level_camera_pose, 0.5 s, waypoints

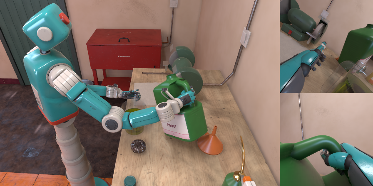R 203 486 667, 37 21 91, 84 -50 -23, 0, tips 24 43 68, 13 23 47, 3 22 47, -6 19 44, -14 19 43. L -32 658 824, 50 0 -86, -86 0 -50, 0, tips 43 -63 53, 15 -54 69, 3 -55 73, -9 -51 70, -21 -45 60. Camera 1657, -1 60 80, 100 1 0
R551621417537521591584450477000t500500500i500500500m500500500r500500500l500500500 L492665456550500414414500450000t500500500i500500500m500500500r500500500l500500500

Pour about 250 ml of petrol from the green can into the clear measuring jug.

R551621417537521591584451477000t499504497i502507488m501507490r499509491l500508485 Lt501499499i500499501
